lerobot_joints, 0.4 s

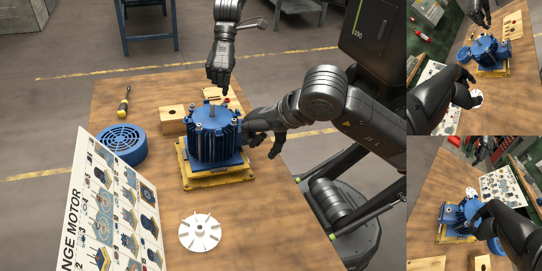R joints 97 29 -97 91 97 -48 -5, 503 -3 228, 0 0 -100, 40 92 0, 1, tips 16 35 124, 16 58 126, 7 45 62, -10 43 56, -22 42 51. L joints 50 50 -25 96 82 -87 -27, 495 283 243, 0 0 -100, -57 82 0, 22, tips 15 -21 124, 15 -72 125, 6 -44 74, -10 -40 66, -21 -39 59. Torso joints 305. Base. Camera 720 756 702, -15 -76 -64, -98 20 -1
{"right_j1.pos": 96.7, "right_j2.pos": 28.8, "right_j3.pos": -97.0, "right_j4.pos": 91.4, "right_j5.pos": 97.5, "right_j6.pos": -48.2, "right_j7.pos": -5.4, "right_grip.pos": 1, "right_thumb_x.pos": 15.7, "right_thumb_y.pos": 35.3, "right_thumb_z.pos": 124.1, "right_index_x.pos": 16.4, "right_index_y.pos": 58.4, "right_index_z.pos": 125.6, "right_middle_x.pos": 6.7, "right_middle_y.pos": 45.1, "right_middle_z.pos": 62.4, "right_ring_x.pos": -9.8, "right_ring_y.pos": 42.6, "right_ring_z.pos": 55.8, "right_little_x.pos": -22.0, "right_little_y.pos": 41.8, "right_little_z.pos": 50.7, "left_j1.pos": 50.4, "left_j2.pos": 49.7, "left_j3.pos": -25.1, "left_j4.pos": 95.8, "left_j5.pos": 82.1, "left_j6.pos": -87.5, "left_j7.pos": -26.9, "left_grip.pos": 23, "left_thumb_x.pos": 15.1, "left_thumb_y.pos": -21.1, "left_thumb_z.pos": 124.5, "left_index_x.pos": 15.4, "left_index_y.pos": -72.5, "left_index_z.pos": 125.2, "left_middle_x.pos": 6.4, "left_middle_y.pos": -43.9, "left_middle_z.pos": 74.4, "left_ring_x.pos": -9.7, "left_ring_y.pos": -40.1, "left_ring_z.pos": 66.3, "left_little_x.pos": -21.4, "left_little_y.pos": -38.9, "left_little_z.pos": 59.4, "t1.pos": 305.1, "forward.pos": 0.0, "left.pos": 0.0, "turn_left.pos": 0.0}

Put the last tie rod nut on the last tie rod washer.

{"right_j1.pos": 96.0, "right_j2.pos": 26.7, "right_j3.pos": -97.8, "right_j4.pos": 89.0, "right_j5.pos": 98.9, "right_j6.pos": -46.8, "right_j7.pos": -8.4, "right_grip.pos": 0, "right_thumb_x.pos": 17.1, "right_thumb_y.pos": 46.0, "right_thumb_z.pos": 121.0, "right_index_x.pos": 17.2, "right_index_y.pos": 47.4, "right_index_z.pos": 121.3, "right_middle_x.pos": 6.7, "right_middle_y.pos": 45.1, "right_middle_z.pos": 62.3, "right_ring_x.pos": -9.9, "right_ring_y.pos": 42.4, "right_ring_z.pos": 55.9, "right_little_x.pos": -21.5, "right_little_y.pos": 41.3, "right_little_z.pos": 51.1, "left_j1.pos": 50.4, "left_j2.pos": 49.7, "left_j3.pos": -25.1, "left_j4.pos": 95.8, "left_j5.pos": 82.1, "left_j6.pos": -87.5, "left_j7.pos": -26.8, "left_grip.pos": 23, "left_thumb_x.pos": 15.1, "left_thumb_y.pos": -21.2, "left_thumb_z.pos": 124.5, "left_index_x.pos": 15.3, "left_index_y.pos": -73.0, "left_index_z.pos": 125.2, "left_middle_x.pos": 6.3, "left_middle_y.pos": -43.9, "left_middle_z.pos": 74.5, "left_ring_x.pos": -9.7, "left_ring_y.pos": -40.4, "left_ring_z.pos": 65.8, "left_little_x.pos": -20.9, "left_little_y.pos": -38.8, "left_little_z.pos": 59.5, "t1.pos": 305.0, "forward.pos": 0.0, "left.pos": -0.1, "turn_left.pos": 0.0}
